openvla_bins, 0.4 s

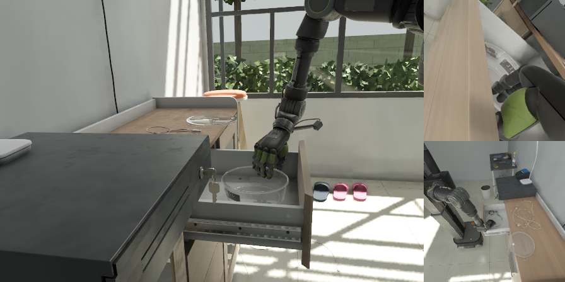R 178 90 926, -5 98 19, -68 11 -72, 41, tips 17 22 113, 25 80 114, 6 78 114, -11 79 111, -28 79 98. Camera 409, -4 -96 -29

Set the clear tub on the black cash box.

128 130 128 128 128 128 107 128 130 128 128 131 128 128 123 128 128 123 128 128 125 129
